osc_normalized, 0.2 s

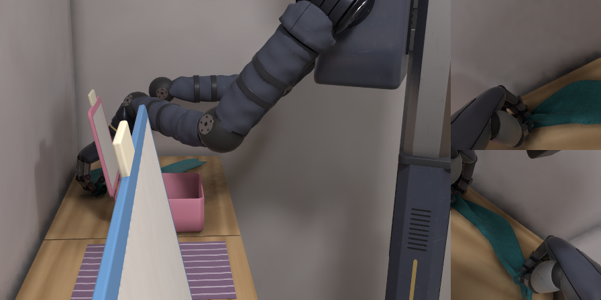R 672 -69 16, 1 0 -100, 92 39 1, 0, tips 13 38 125, 17 52 126, 4 51 125, -12 47 122, -27 49 109. L 637 131 14, 1 0 -100, -80 -60 -1, 0, tips 16 -42 122, 20 -58 124, 4 -56 123, -12 -55 122, -27 -57 109. Base. Camera -135 1306 510, 33 -90 -28, -94 -35 1

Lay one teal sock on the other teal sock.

[-0.006, -0.004, 0.033, 0.000, 0.000, 0.000, 1.00, 0.000, 0.000, 0.000, 0.000, 0.000, 0.000, 0.000, 0.000, 0.000, 0.000, 0.000, 0.000, 0.000, 0.000, 0.000, 0.003, -0.001, 0.033, 0.000, 0.000, 0.000, 0.99, -0.001, -0.004, -0.006, 0.004, 0.010, 0.001, 0.000, 0.000, 0.000, 0.000, 0.000, 0.000, -0.002, 0.009, 0.000, 0.000, 0.000, 0.000]
